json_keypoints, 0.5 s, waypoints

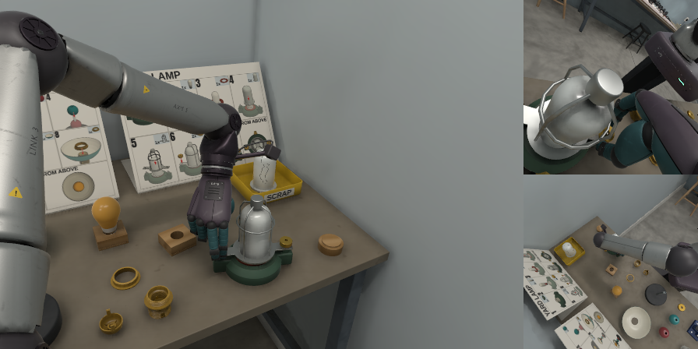R 484 45 58, 0 0 -100, -90 -44 0, 23, tips 18 26 124, 23 64 125, 10 64 125, -10 43 56, -22 42 51. Camera 6 -278 558, 77 39 -50, 48 -87 6
{"arm": {"points": [483.9, 45.2, 177.7, 503.2, 54.7, 57.7, 464.5, 36.0, 57.7], "thumb": [18.2, 26.1, 124.1], "index": [23.4, 64.0, 125.3], "middle": [10.0, 64.1, 124.9], "ring": [-10.3, 42.7, 55.7], "little": [-21.8, 41.8, 50.9]}}

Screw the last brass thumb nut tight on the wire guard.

{"arm": {"points": [484.3, 44.0, 177.0, 512.6, 57.7, 57.0, 456.1, 30.4, 57.0], "thumb": [14.9, 18.1, 124.2], "index": [23.3, 75.5, 125.4], "middle": [6.2, 75.9, 124.9], "ring": [-10.2, 40.5, 62.0], "little": [-21.6, 40.6, 57.5]}}
